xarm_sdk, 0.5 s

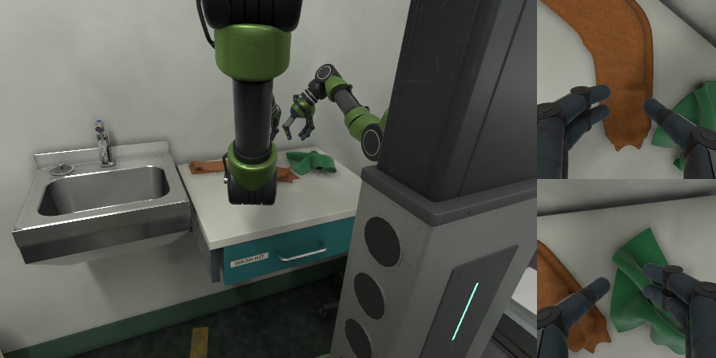R 655 -182 927, 28 1 -96, -2 -100 -1, 33, tips 0 -26 145, 12 25 146, -12 24 146. L 602 -30 925, 28 -3 -96, 42 -89 16, 33, tips 0 25 146, 12 -25 147, -12 -24 147. Base. Camera -356 392 1337, 81 -37 -46, -40 -91 4
right.set_servo_cartesian([654.7, -181.6, 926.5, -179.2, -16.4, -1.3])
right.set_gripper_position(223)
right.move_thumb(0.0, -25.6, 145.4)
right.move_index(11.5, 24.7, 146.4)
right.move_middle(-11.5, 24.3, 146.5)
left.set_servo_cartesian([601.9, -29.8, 924.6, 170.8, -13.9, 27.4])
left.set_gripper_position(221)
left.move_thumb(0.0, 25.4, 146.1)
left.move_index(11.5, -24.5, 146.8)
left.move_middle(-11.5, -24.5, 146.9)
base.move(0.0, 0.0, 0.0)

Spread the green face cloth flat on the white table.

right.set_servo_cartesian([696.3, -203.6, 900.1, -184.9, -13.2, 21.1])
right.set_gripper_position(221)
right.move_thumb(0.0, -25.1, 145.4)
right.move_index(11.5, 24.8, 146.4)
right.move_middle(-11.5, 25.0, 146.4)
left.set_servo_cartesian([572.8, -166.1, 900.7, 173.8, -6.5, 39.3])
left.set_gripper_position(220)
left.move_thumb(0.0, 25.5, 146.1)
left.move_index(11.5, -24.6, 146.7)
left.move_middle(-11.5, -24.1, 146.8)
